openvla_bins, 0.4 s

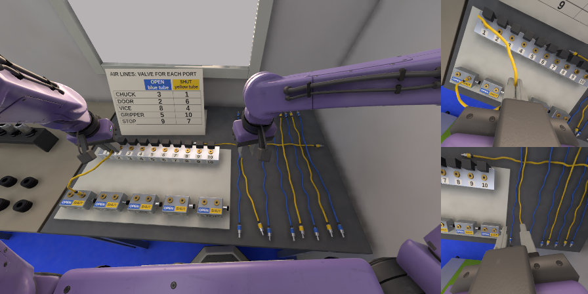R 79 12 486, -2 53 85, 97 -19 14, 25. L -341 3 522, -5 41 91, 98 -16 12, 6. Base. Camera 1488, 0 -60 -80

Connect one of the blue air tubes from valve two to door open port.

128 128 128 128 128 128 68 88 106 103 137 139 146 18 128 128 128
